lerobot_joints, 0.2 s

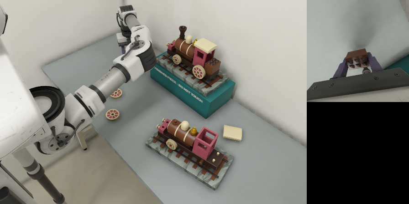R joints -6 100 -101 68 -77 83 3, 736 399 64, 1 0 -100, 93 -36 1, 54. Torso joints 605. Base. Camera 240 -483 813, 39 54 -74, 81 -59 0
{"j1.pos": -5.5, "j2.pos": 100.0, "j3.pos": -101.4, "j4.pos": 68.2, "j5.pos": -76.7, "j6.pos": 83.3, "j7.pos": 3.0, "grip.pos": 49, "t1.pos": 605.0, "forward.pos": 0.0, "left.pos": 0.0, "turn_left.pos": 0.0}

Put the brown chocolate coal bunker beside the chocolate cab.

{"j1.pos": 2.4, "j2.pos": 103.6, "j3.pos": -98.5, "j4.pos": 77.0, "j5.pos": -74.7, "j6.pos": 84.8, "j7.pos": 1.0, "grip.pos": 40, "t1.pos": 605.0, "forward.pos": 0.0, "left.pos": 0.1, "turn_left.pos": 0.0}
